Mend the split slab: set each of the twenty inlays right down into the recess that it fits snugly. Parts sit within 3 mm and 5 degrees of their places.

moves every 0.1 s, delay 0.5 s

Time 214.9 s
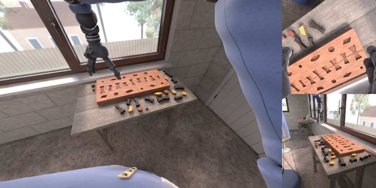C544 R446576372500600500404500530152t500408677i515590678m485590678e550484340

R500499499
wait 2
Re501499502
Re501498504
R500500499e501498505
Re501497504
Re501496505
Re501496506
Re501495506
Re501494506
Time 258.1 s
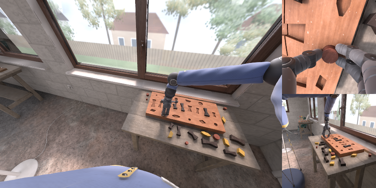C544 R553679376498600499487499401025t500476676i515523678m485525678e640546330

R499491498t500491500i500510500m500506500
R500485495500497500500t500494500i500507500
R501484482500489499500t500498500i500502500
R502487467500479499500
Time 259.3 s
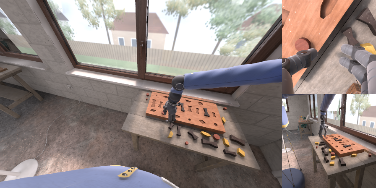C544 R556673355499600501532501405047t500464676i515534678m485534678e648539323

R499503496
hold
hold
R499499499
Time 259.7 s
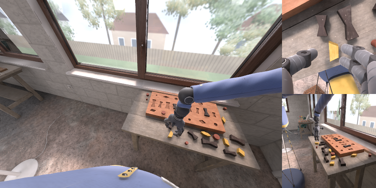C544 R561678328500600500577501437047t500464676i515534678m485534678e655542317

hold
hold
hold
hold
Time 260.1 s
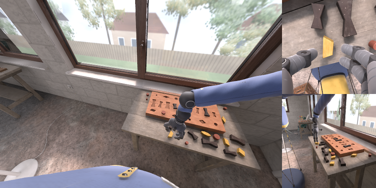C544 R561679327499600500580500441047t500464676i515534678m485534678e655542317

hold
R499506501t500504500i500495500m500495500
R499514502
R499516501t500504500i500495500m500495500
R498515501501500499500t500504500i500495500m500495500
R498510501t500504500i500495500m500495500
R498505500t500504500i500495500m500495500
Rt500504501i500495500m500495500
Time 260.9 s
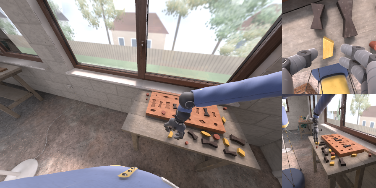C544 R561683327500600499580500440041t500467676i515531678m485531678e655545318

R499500500t500504501i500495500m500495500
Rt500504500i500495500m500495500
Rt500505500i500495500m500495500
R498499500t500503499i500499499m500498499
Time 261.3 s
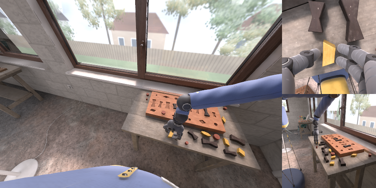C544 R561688328500600500580500440031t500472676i515525678m485525678e654549319

Rt500508497i500495498m500495498
R498500499t500513494i500491496m500490496
Rt500515494i500489496m500489496
R499498499t500514495m500488496
R500495499
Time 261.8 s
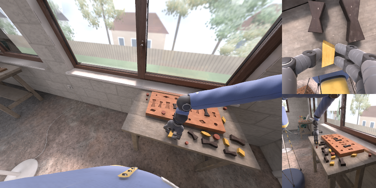C544 R561688328500600500580500440023t500475677i515521678m485521679e654549319

R501488500
R503479503500502500500e506484493
R509468514500507500500e512473487
R518462527500512500500e516469481
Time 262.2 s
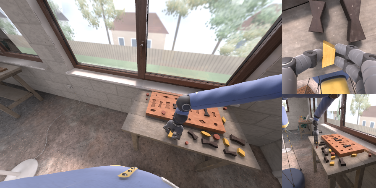C544 R560688328500600500580500440021t500477676i515521677m485520678e653550319

R527471539500517500500e516475480
R532487547499522500500
R534495552499524500500
R534498552500524500500
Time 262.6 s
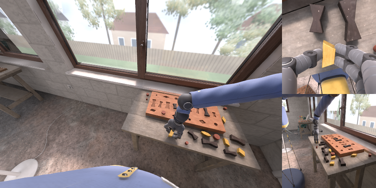C544 R561683328500600500580500439020t500477676i515521677m485520678e654545318

R536498552501524499500e504502495
R537499551501524499500e503502497
R536499549501524499500e502506499
R536499548501524499500e498506503
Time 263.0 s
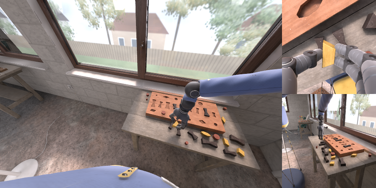C544 R573673345500600500562500421020t500477676i515521677m485520678e661536310

R536498549501524499500e497506505
R537496550501524499500e493508509
R538498550501523499500e490508512
R537501549501523499500
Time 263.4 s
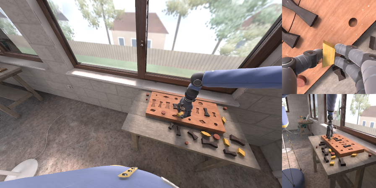C544 R589672368500600499529499404020t500477676i515521677m485520678e663536307

R531506543501520499500
R524511533501516499500
R513510520502510498500
R505506509502505498500
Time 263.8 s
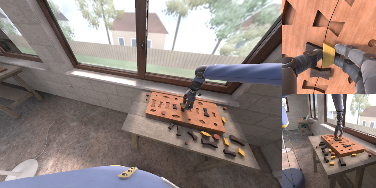C544 R608672393499600499487499401020t500477676i515521677m485520678e660540311

hold
hold
hold
R499499500
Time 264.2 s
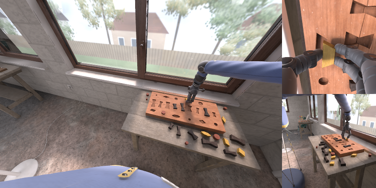C544 R620675409499600499462498407020t500477676i515521677m485520678e655544316

hold
R501499498501499502500
R504500497502499505500
R504501497501499505500
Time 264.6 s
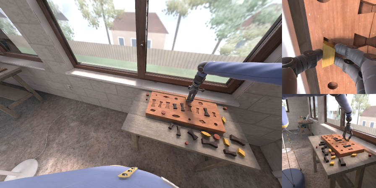C544 R622677411500600500458500409020t500477676i515521677m485520678e654546317

R501502498501499503500
R499501500501500501500
R499500499
R500500499
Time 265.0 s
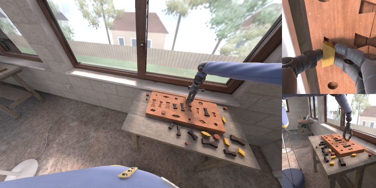C544 R622677411498600501459500409020t500477676i515521677m485520678e657546315

R501500499499500498500
R500501499498500497500
R498501500498500496500
R497500499499500496500
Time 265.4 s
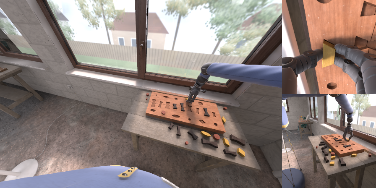C544 R623678411494600502459500409020t500477676i515521677m485520678e658548313

R497499499
hold
hold
Ri500490497m500490496
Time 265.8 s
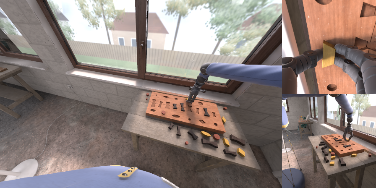C544 R623679411497600500459499409020t500477676i515521677m485520678e656547316

R499499499t500506498i500495499m500495499
R499500499t500499500i500501500m500500501
Rt500498500i500501500m500502500
Rt500498500i500503500m500503500
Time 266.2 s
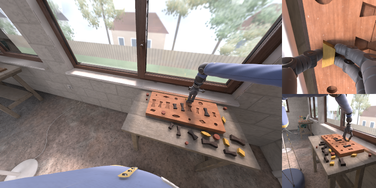C544 R623679411500600500459500409020t500477676i515521677m485520678e655547317

Rt500497500i500504500m500504500
R499498499t500494500i500506500m500508500
R499492499t500493500m500508500
R500485496t500496500
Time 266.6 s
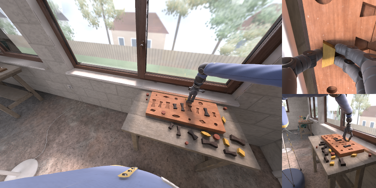C544 R623679411500600500459500409023t500476676i515522678m485521678e655547317

R503483484500499500500t500499500i500502500m500502500
R508486470
R513491454500499500500m500499500
R516496442499498500500e533496459
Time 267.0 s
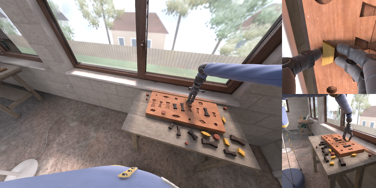C544 R623679410500600500459500409033t500471676i515527678m485527678e655547317

R518499437499498500500e533496455
R518500436499498500500e534498449
R518501435499498501500e532501446
R518501436499498501500e529502445
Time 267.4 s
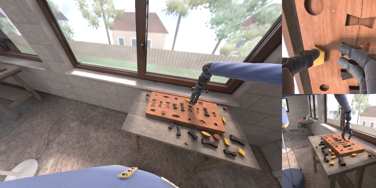C544 R627673398500600500461500408038t500469676i515529678m485530678e665543305

R518499438499498500500e526501445
R517498439499498500500e522502446
R517498439499498500500e520504443
R517497437499498500500e518504439
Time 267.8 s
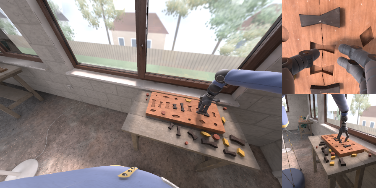C544 R635674370500600500463500407038t500469676i515529678m485529678e680541283

R517498436499498500500e516507434
R517499436499498500500e513509431
R518503436499498500500e509512430
R518506440499498500500e505511433
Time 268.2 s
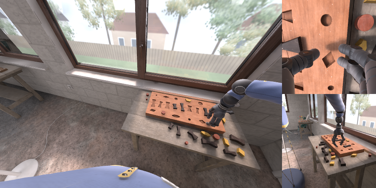C544 R643674343500600501466501406038t500469676i515529678m485529678e690542257

R516513448499498500500
R513516458
R508512472499499499500
R503505486
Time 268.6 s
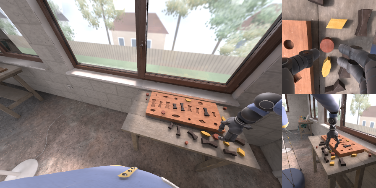C544 R650673319500600501469501405038t500469676i515529678m485529678e695544234

R500501495
R499499498500500500500
hold
hold
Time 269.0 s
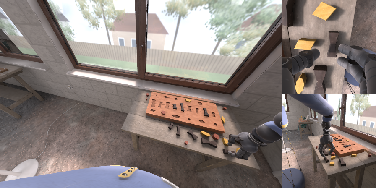C544 R657680298500600500471500404038t500469676i515529678m485529678e696550209

hold
hold
R499498500
R499498501
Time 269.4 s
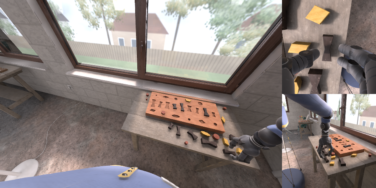C544 R657681295500600500472500404038t500469676i515529678m485529678e696551205

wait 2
R499498499
hold
R499501499t500504500i500495500m500495500
R500507500
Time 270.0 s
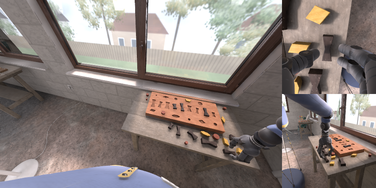C544 R657681296500600500472500404038t500469676i515529678m485529678e696551205

R500512500t500504500m500495500
R499513500t500504500i500495500m500495500
R499510500t500504500i500495500m500495500e499507501
R499506500t500504500i500495500m500495500e499510497
R499503499t500504500i500495500m500495500e500506497
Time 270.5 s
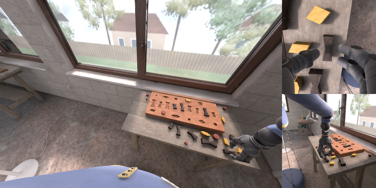C544 R658681296500600500472500404036t500470676i515528678m485528678e696551205

Rt500504500i500495500m500495500
R499498500t500504500i500495500m500495500
Rt500504500i500495500m500495500
Rt500499500i500499500m500499500
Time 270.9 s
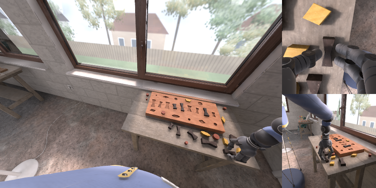C544 R658687296500600500472500404023t500476676i515521678m485521678e696554207

R499498499t500505498i500496498m500496498
R499498499t500511496i500492497m500492497
Rt500515494i500490495m500490495
R499497499i500490496m500490496
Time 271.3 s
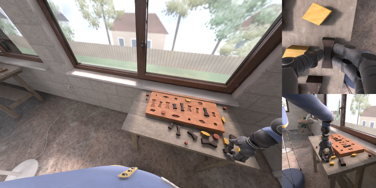C544 R658688296500600500472500404015t500479676i515517678m485517678e696554207

R498496499i500489496m500489496
R498491500
R499483501
R497473510500495500500
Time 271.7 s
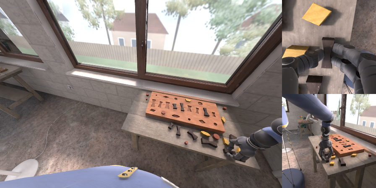C544 R658688296500600500472500404012t500481676i515515678m485515678e696554207

R493463524500489500500
R489465538499482500500
R484477550499476500500e501487554
R481489557500472500500e498487564
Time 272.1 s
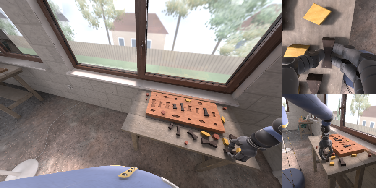C544 R658685296500600500472500404011t500481676i515515678m485515678e696554206

R482495560500471500500
R482498559500471500500
R481498558501471500500
R481497559501471500500e485492561
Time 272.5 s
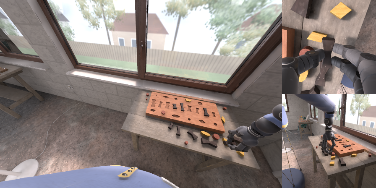C544 R655672309500600500492500400011t500481676i515515678m485515678e696551214

R482498560501472500500
R483498561501472499500
R486499558501472499500
R488502553501474500500e479498546
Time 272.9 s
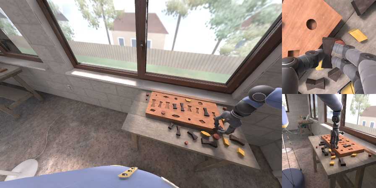C544 R647671334499600499536499407011t500481676i515515678m485515678e694546243

R488509545501478500500e478502543
R490511532501484500500e484505530
R493509518501491500500
R497504506
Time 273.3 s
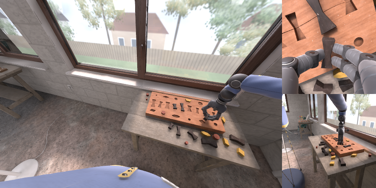C544 R639671364500600499576499435011t500481676i515515678m485515678e683543276

R498499501502499500500
hold
hold
R499499500
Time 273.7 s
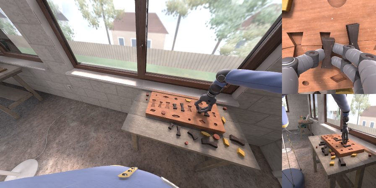C544 R636675379500600499590500457011t500481676i515515678m485515678e676543290

R499500501499500499500
R499502502496500499500
R498502503495500500500
R498502502496500500500
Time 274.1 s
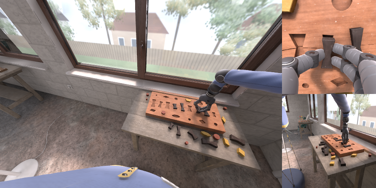C544 R635675380499600500591501458011t500481676i515515678m485515678e676543290

R499502500498500500500
R499501499
R500500499
R500500500
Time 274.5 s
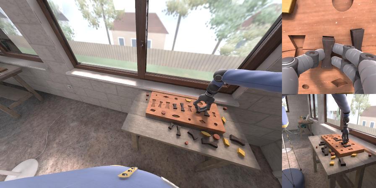C544 R635677381500600496591498458011t500481676i515515678m485515678e673544294

R500500501502500499500
R499500500503500498500
R499500499504500498500
R498500499503500499500
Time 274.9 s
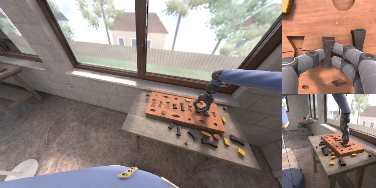C544 R635678381500600494591498458011t500481676i515515678m485515678e672544296

R498499499
hold
hold
R498499499t500510496i500491497m500491497
